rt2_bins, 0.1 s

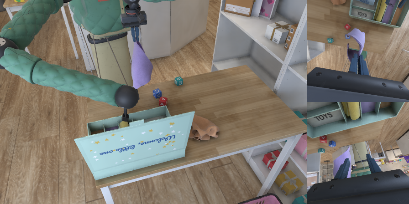R 686 -149 240, -76 12 -64, -15 -99 0, 50. L 496 1 401, 0 0 -100, -18 -98 0, 5. Base. Camera 1492 -335 962, -67 28 -68, 42 91 -4

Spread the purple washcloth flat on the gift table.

0 128 128 128 128 128 128 139 128 128 128 128 128 114 255 128 128 128
